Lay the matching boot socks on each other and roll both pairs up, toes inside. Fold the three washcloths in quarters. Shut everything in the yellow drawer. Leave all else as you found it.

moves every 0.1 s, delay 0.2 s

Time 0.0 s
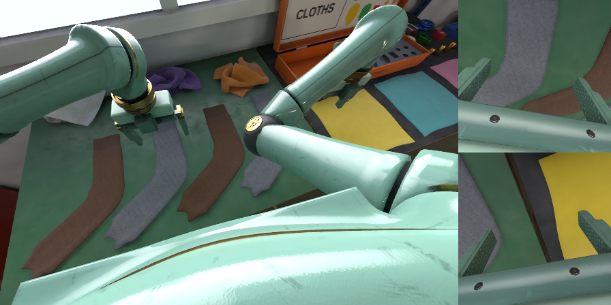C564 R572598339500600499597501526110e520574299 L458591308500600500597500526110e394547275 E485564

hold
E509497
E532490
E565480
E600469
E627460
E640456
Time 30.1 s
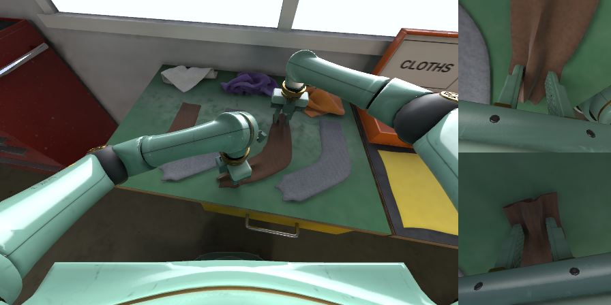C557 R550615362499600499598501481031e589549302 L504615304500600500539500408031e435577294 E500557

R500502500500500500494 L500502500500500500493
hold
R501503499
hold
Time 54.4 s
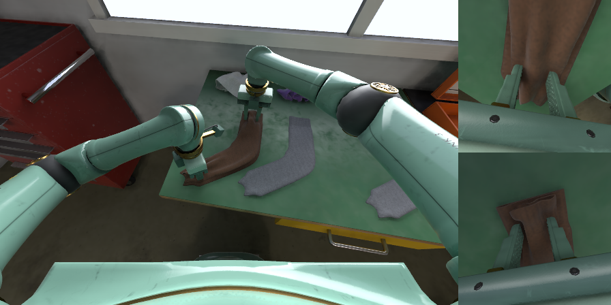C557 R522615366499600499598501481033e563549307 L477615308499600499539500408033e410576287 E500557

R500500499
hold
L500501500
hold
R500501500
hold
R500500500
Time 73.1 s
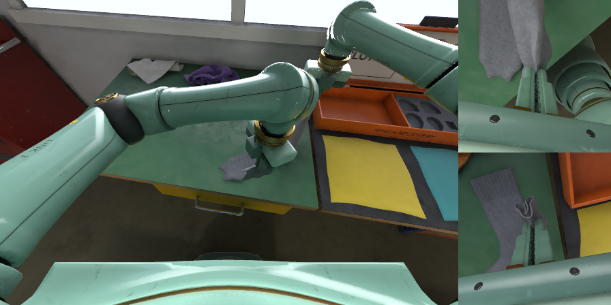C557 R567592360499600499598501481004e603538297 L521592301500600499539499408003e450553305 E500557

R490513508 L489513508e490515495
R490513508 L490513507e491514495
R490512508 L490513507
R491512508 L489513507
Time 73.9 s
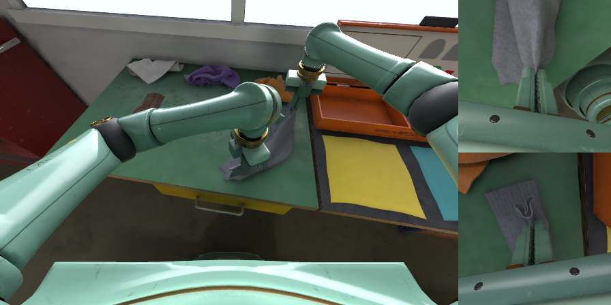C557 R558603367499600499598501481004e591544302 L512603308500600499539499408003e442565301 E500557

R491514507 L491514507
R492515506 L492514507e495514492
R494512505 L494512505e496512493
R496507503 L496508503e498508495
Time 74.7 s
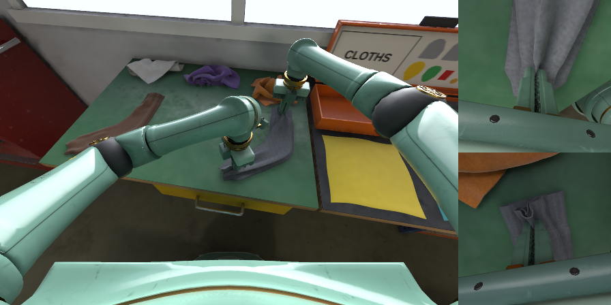C557 R552613372499600499598501481004e580549305 L506613313500600499539499408003e437573296 E500557

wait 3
R501499500 L501499499
hold
hold
R500499499
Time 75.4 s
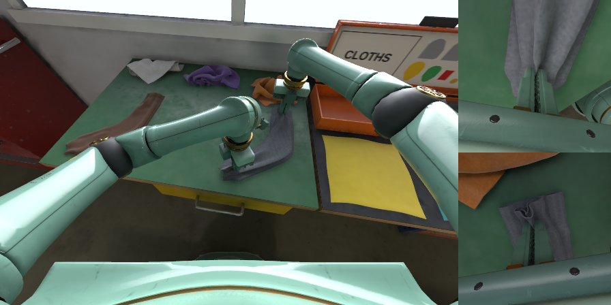C557 R553613372499600499598501481004e580549305 L506613313500600499539499408003e437573296 E500557

hold
R500500499 L500500499
R499501500 L500501499
R498502500 L501503498
R498503500 L501504498
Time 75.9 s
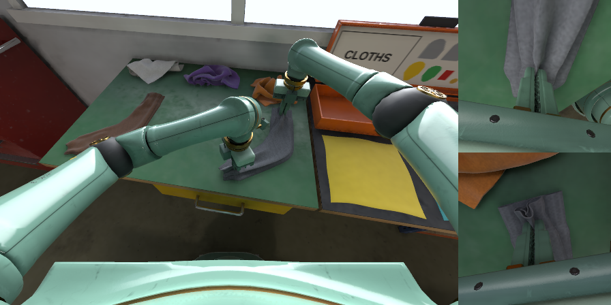C557 R553613372499600499598501481004e580549305 L506613313500600499539499408003e438573296 E500557

R499504500 L501504498501499500500
R499503500 L501503499
L501502499
hold
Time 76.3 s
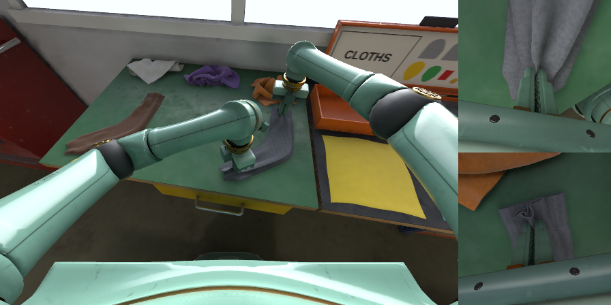C557 R552615372499600499598501481004e579550305 L507615312500600500540500408003e438575296 E500557

hold
hold
hold
L500500500
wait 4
L500500500
hold
hold
R500501500500500499514 L500501499500500500514
R501501500500500499512 L500502499500500500512
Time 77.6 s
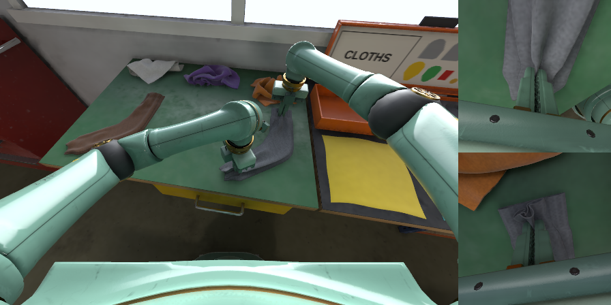C557 R552615372499600499598501481004e579550305 L507615312500600500540500408003e438575296 E500557

hold
R501501500500500500510 L500501500500500501509
hold
R500501500500499500513 L500502500499501500511
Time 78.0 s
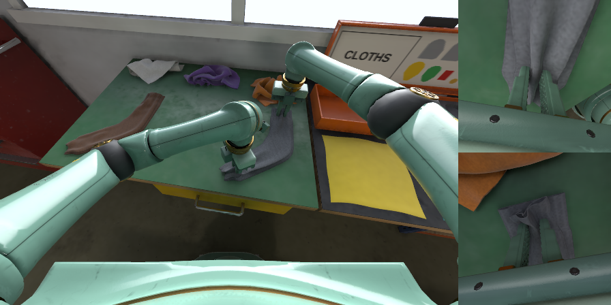C557 R552615372500600499598500481016e578550305 L507615312500600500540500408018e438575296 E500557

hold
R500501499500500500510 L499501499500500500510
R501501500
R502502500500500500505 L499502500500500500505
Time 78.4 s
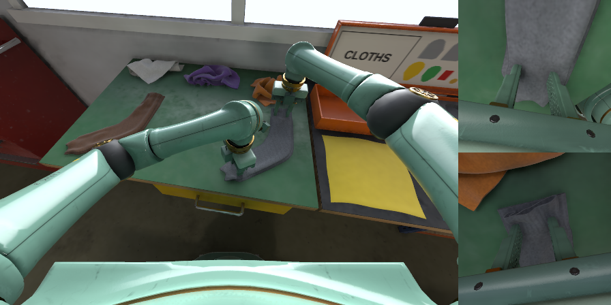C557 R552615372500600499598500482045e578550306 L507615312500600499539500408045e438575296 E500557

hold
hold
hold
R501492500 L499490500500500501504
R500481499 L497478501500501501511
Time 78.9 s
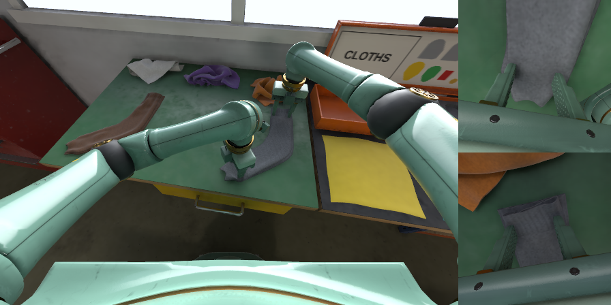C557 R552615372499600499598500482049e578550305 L507615312500600500539500408049e438575296 E500557

R499472497501499500500 L492471506500504500500
R498470494501497500500 L484472510500509500508
R497476491500491500500 L475478516500514500500e482489504
R495486489499485500503 L470485520499517500509e479496499
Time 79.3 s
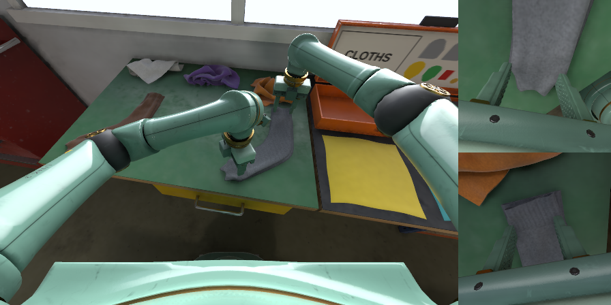C557 R552609372500600500598500482050e581547305 L505608313499600500537500407060e436569299 E500557

R493493487499481500500 L468489523499518500500e478499497
R493495485500481500500 L468490524500519500508e478495498
R493496484500481500495 L467490524500519501500e478492499
R494496484500482500500 L468490523500519500507e478488500
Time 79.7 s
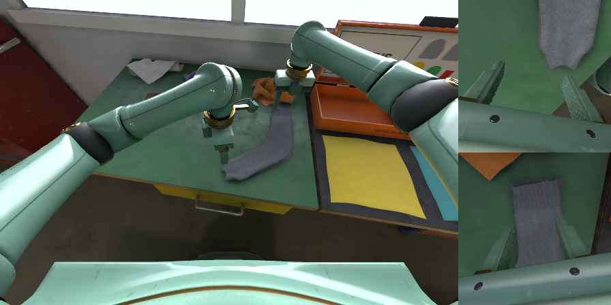C557 R550602368500600500600500501053e586545304 L494601321500600499515499401077e428565299 E500557

R493497485499482500500 L472492522500518499500
R493497485499481500504 L476494521499518497503
R493496485499481500500 L483498518497517495500
R493496485500481500500 L488501516496516492503e495504497
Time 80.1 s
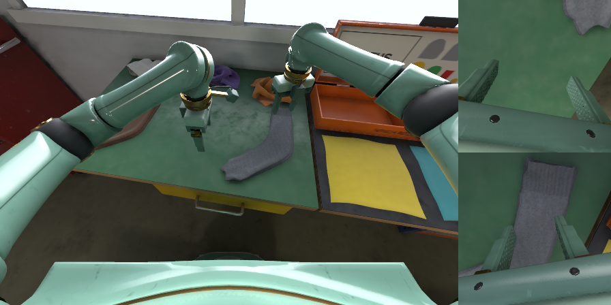C557 R548600361500600500596500528053e591545302 L481597331500600499487499401092e419562299 E500557

R493496485500482500500 L491503515495516491500
R492497484500482500500 L491503515495516491504
R491498484499482498500 L492504515495516491500
R490499483499482497503 L492504515496516491503
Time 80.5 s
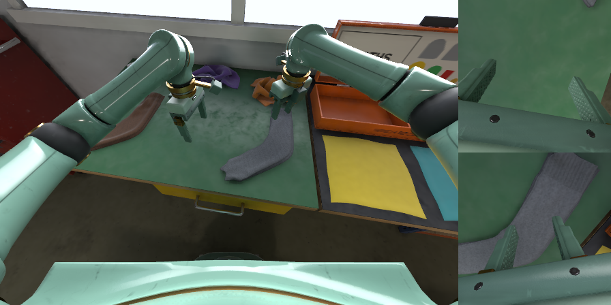C557 R545599355500600500585500553047e594546301 L475597338510599492463496407098e417564297 E500557

R488500482499482496500 L491504515496516491500
R488501481499482496495 L492503514495515491504e508492506
R487501481500482496500 L492502514495515492500
R487501480500482495500 L492501514496515492500
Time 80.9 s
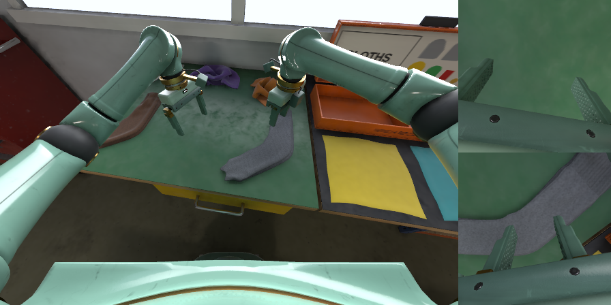C557 R541598348504600500567498574050e594546301 L471599345520596481442496419105e421565298 E500557

R487502480499482495500 L493501511497513493500
R486501481499482495500 L495501508498509495500
R486502482499482496500
R487502482500482496503 L499500501500501500500
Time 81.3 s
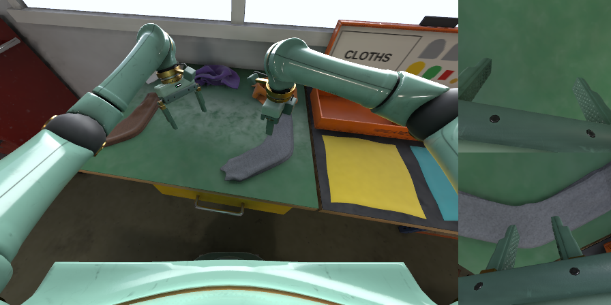C557 R535599340510599501545494589044e592546302 L468600350526592469426498433109e426560301 E500557

R487502481500482495500
R486501481500482495495
R485501482499483495500 L500499499
R484503483499484494500
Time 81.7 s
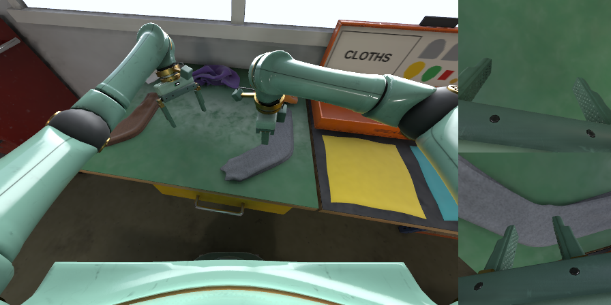C557 R530600332516599505520492598047e589547303 L467600352526591467423499436109e428559302 E500557

R481504483500486490500
R478506484500488486500
R477506485501489485500
R477507485501489485500
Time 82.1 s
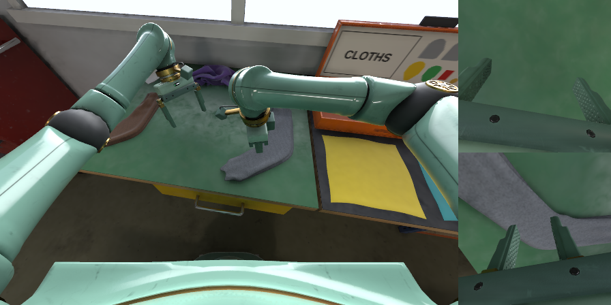C557 R523602325524597509495492600042e580546306 L467600352526591467423499436109e428559302 E500557

R477508483501489485500
R477508483501490485500e450497499
R476507484501490485500
R477506485500490486500
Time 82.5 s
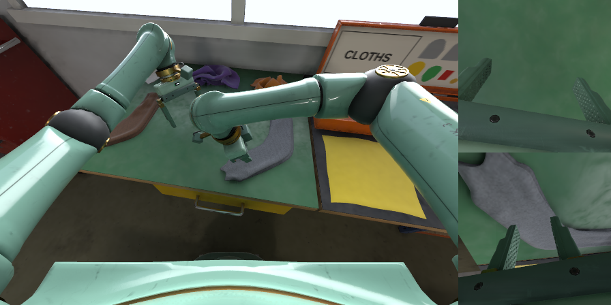C557 R513605319543589516478494597042e561542309 L467600352526591467423499436109e428559302 E500557

R481504488500492489500
R487502491501494492500
R493501495
R498500498500499499500
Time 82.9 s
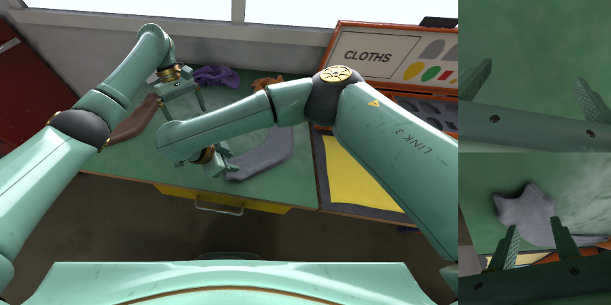C557 R504608313558578523464499593042e541541306 L467600352526591467423499436109e428559302 E500557

hold
hold
R501502499
R502504498500500500504
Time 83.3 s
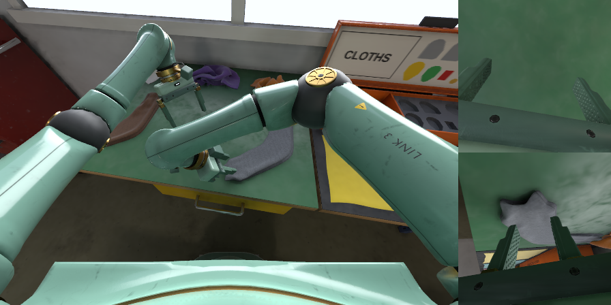C557 R503608312560576525461500592042e537540305 L467600352526591467423499436109e428559302 E500557

R502506497
R502507497500500500497
R503507497
R503505498
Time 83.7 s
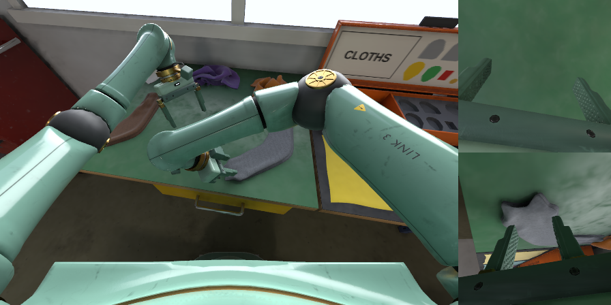C557 R503610311560576525461500592046e537542305 L467600352526591467423499436109e428559302 E500557

hold
R500500499
hold
hold
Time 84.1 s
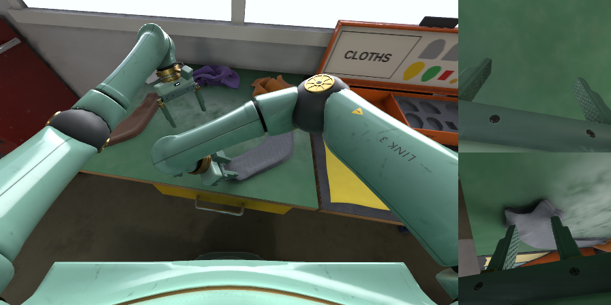C557 R504612310560576525461500592043e538543305 L467600352526591468423499436109e428559302 E500557

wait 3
R501501499499499500500
R501503499
R501503499
R501503500
R500503500
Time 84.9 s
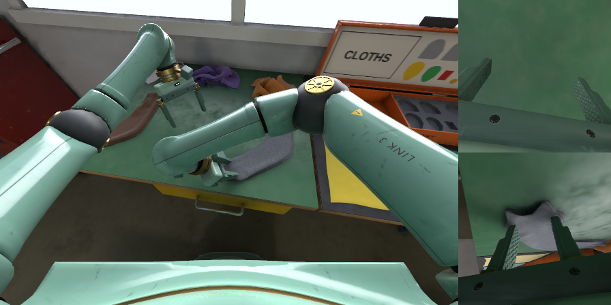C557 R504613310560576525460501592043e538544305 L467600352526591468423499436109e428559302 E500557

R500504499
R500504499
R500499500
R500499499
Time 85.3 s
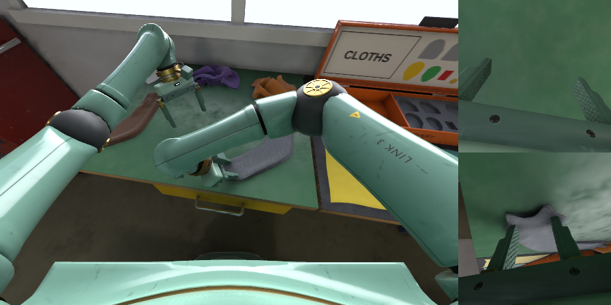C557 R504614310560576525460501592043e538545304 L467600352526591468423499436109e428559302 E500557

hold
hold
hold
R500500500
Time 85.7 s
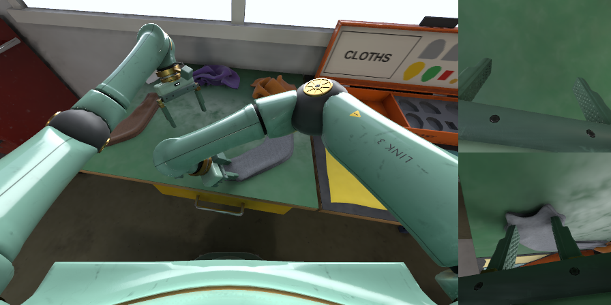C557 R504614310560576525460501592043e538545304 L467600352526591467423499436109e428559302 E500557

hold
R500501499
R500501499500500501494
hold
R500501500
R500502500
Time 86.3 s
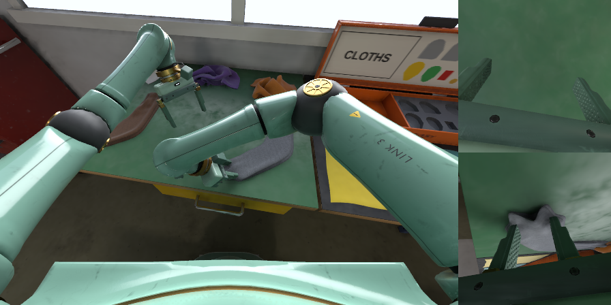C557 R504614310560576525460501592037e538545304 L467600352526591468423499436109e428559302 E500557

R500502500500500500493
hold
R501501499500500500494
hold
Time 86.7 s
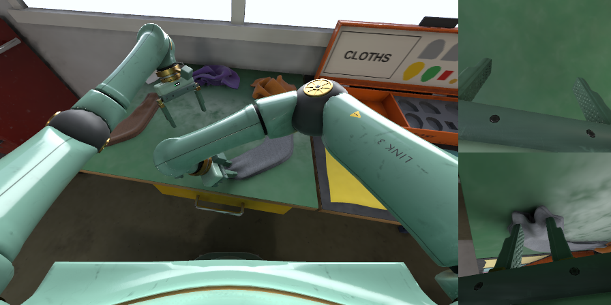C557 R504614310559576525460501592031e538545305 L467600352526591468423499436109e428559302 E500557

R500501500500500500493
R500502500
R501502500500500500494
R501501499
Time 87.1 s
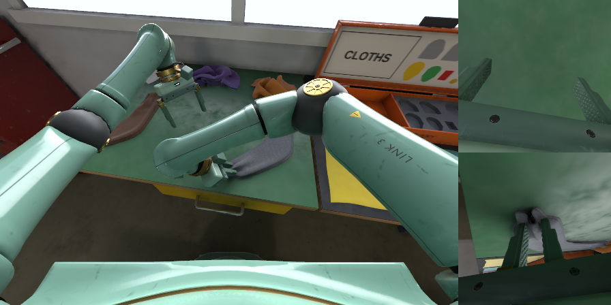C557 R504614310560576525460501592018e538545304 L467600352526591467423499436109e428559302 E500557

R501501499500500501495
hold
R500502500
hold
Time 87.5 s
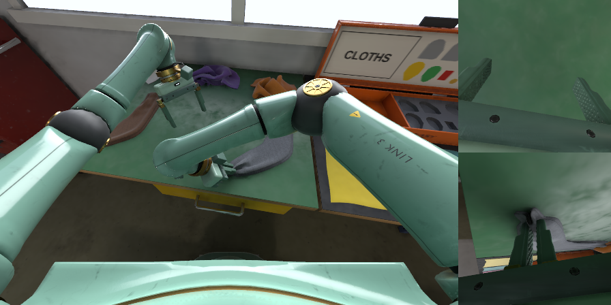C557 R504614310560576525460500592007e538545304 L467600352526591468423499436109e428559302 E500557

hold
hold
hold
R501501500
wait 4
R500502500
hold
hold
hold
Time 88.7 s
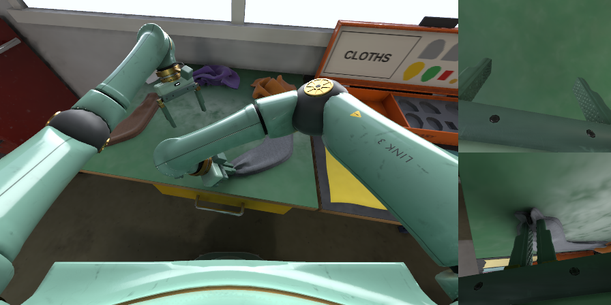C557 R504614310559576525460500592007e538545305 L467600352526591468423499436109e428559302 E500557

hold
R501501500
hold
hold
hold
hold
R500502500
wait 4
R501501499
hold
hold
R500502500
hold
hold
hold
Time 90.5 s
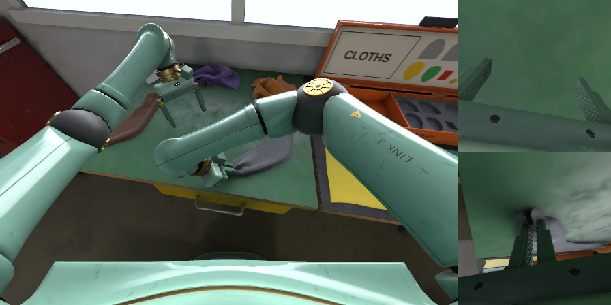C557 R504614310559576525460500592007e538545305 L467600352526591468423499436109e428559302 E500557

R501501500
hold
hold
hold
hold
R501502500
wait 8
R501501500
hold
R501502500
hold
hold
hold
R501499500499500503500
R501498500497500507500
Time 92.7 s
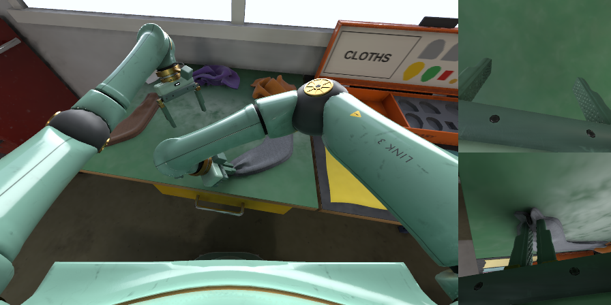C557 R504614310559576525460500592007e538545305 L467600352526591468423499436109e428559302 E500557

R502496500495501510500
R502493501494501513500
R502492501494501514500
R502492501494500514500
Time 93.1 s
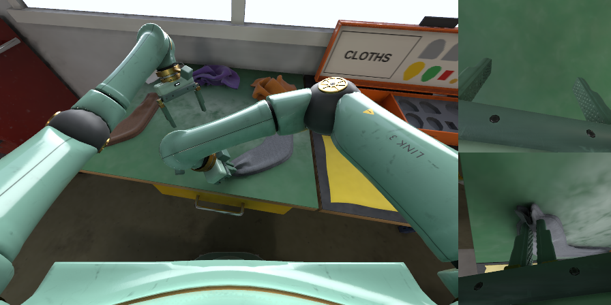C557 R504613310551584521461501592007e544545306 L467600352526591467423499436109e428559302 E500557

R502492501494500514500
R502492501494500514500e532514498
R503493501494501514500e532516496
R504494500494501514500e531516494
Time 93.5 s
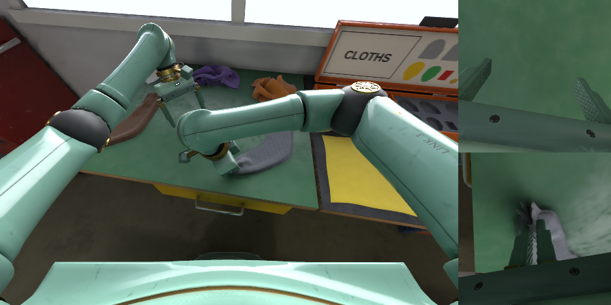C557 R505609311532594513461501592007e558548307 L467600352526591468423499436109e428559302 E500557

R504494501495500514500e530516492
R504495501495500514500
R504495502494500514500
R504494502494500514500
